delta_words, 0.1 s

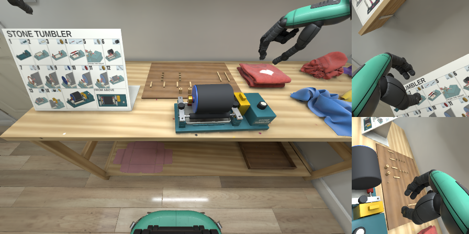R 277 146 357, -9 97 20, -80 -19 57, 22, tips 15 28 124, 23 65 125, 6 65 125, -10 40 66, -22 39 59. L -335 23 374, -9 87 48, 15 49 -86, 38, tips 15 -20 125, 24 -73 125, 6 -73 125, -10 -40 66, -21 -39 59. Base. Head 0 34. Camera 376, 0 76 65, 100 0 0

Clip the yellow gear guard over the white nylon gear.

R right 7 up 22 away 2 tipaway 2 cw 9 tipleft 2 open 1t500500500i500499500m500500500l500500500 L right 0 close 1t500500500i500500500m500500500r500500500l500500500 B500500500
